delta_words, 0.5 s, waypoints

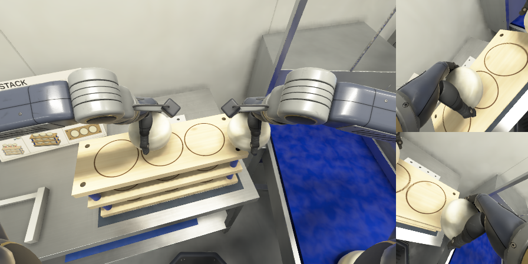R 134 399 317, 1 100 -4, -9 4 100, 96, tips 16 -17 121, 22 116 120, 5 106 125, -12 101 122, -27 99 105. L -124 400 317, 0 100 -4, -9 -4 -100, 96, tips 16 15 121, 22 -106 122, 5 -105 125, -12 -102 123, -28 -104 102. Base. Head 0 52. Camera 705, 0 79 62, 100 0 0

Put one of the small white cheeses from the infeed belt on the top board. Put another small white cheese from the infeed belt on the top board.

R right 1 up 2 tipaway 0t495520503i497460509m501490501r501494501l500501499 L right 1 up 2 tipaway 0 close 6t499485503i499516504m500511501r500500500l500500500 B508498606 E501500
